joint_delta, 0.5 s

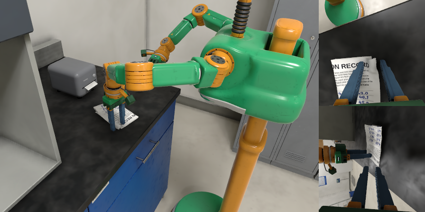R joints 102 33 -130 102 11 19 -18, 367 50 89, 5 86 -50, -4 -50 -87, 15. L joints 102 53 -120 97 97 -68 27, 376 229 13, 0 -4 -100, 22 97 -4, 38. Torso joints 783. Camera -62 835 610, 34 -75 -57, -90 -44 4

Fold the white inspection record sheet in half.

R500496500497501501501500 L496506499489500500485501
